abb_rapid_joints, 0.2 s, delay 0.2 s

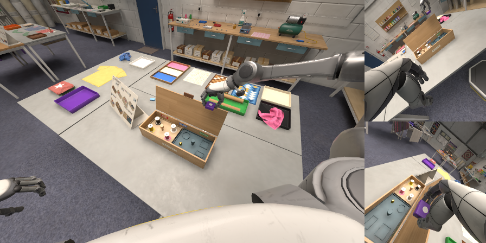R joints 80 82 -99 104 -58 28 142, 573 -261 385, 1 3 -100, 60 80 4, 44, tips 14 21 134, 26 80 135, 7 81 135, -11 46 60. L joints 35 128 -77 134 157 -19 -85, 286 484 339, 0 0 -100, -71 71 0, 42, tips 14 -21 134, 25 -80 135, 7 -80 135, -11 -81 131. Torso joints 937. Base. Head -12 50. Camera 128 -15 831, 62 -13 -77, -20 -98 0
T_ROB_R: MoveAbsJ [80.3,82.2,-99.1,103.8,-57.9,28.0,142.4], vmax, fine, tool0;
T_ROB_R: g_MoveTo 43.7;
T_ROB_R: Set_thumb [13.7,20.5,133.7];
T_ROB_R: Set_index [26.0,80.4,135.1];
T_ROB_R: Set_middle [7.1,80.5,135.1];
T_ROB_R: Set_ring [-10.7,46.4,60.2];
T_ROB_L: MoveAbsJ [34.9,127.9,-77.3,134.0,157.2,-18.8,-84.7], vmax, fine, tool0;
T_ROB_L: g_MoveTo 42.5;
T_ROB_L: Set_thumb [13.8,-21.4,134.3];
T_ROB_L: Set_index [24.5,-80.2,135.3];
T_ROB_L: Set_middle [6.6,-79.9,135.1];
T_ROB_L: Set_ring [-11.2,-81.0,131.3];
Set_torso [937.3];
Set_base [0.0,0.0,0.0];
Set_head [-11.5,50.4];

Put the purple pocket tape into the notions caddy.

T_ROB_R: MoveAbsJ [72.8,78.4,-93.3,107.0,-51.8,16.9,137.6], vmax, fine, tool0;
T_ROB_R: g_MoveTo 28.9;
T_ROB_R: Set_thumb [10.7,31.6,131.7];
T_ROB_R: Set_index [25.4,74.8,134.2];
T_ROB_R: Set_middle [7.0,76.0,133.6];
T_ROB_R: Set_ring [-10.7,46.4,60.1];
T_ROB_L: MoveAbsJ [35.1,128.2,-77.2,134.0,157.3,-19.1,-84.7], vmax, fine, tool0;
T_ROB_L: g_MoveTo 42.4;
T_ROB_L: Set_thumb [13.6,-21.5,134.3];
T_ROB_L: Set_middle [6.6,-80.0,135.1];
T_ROB_L: Set_ring [-11.2,-80.6,131.3];
Set_torso [935.2];
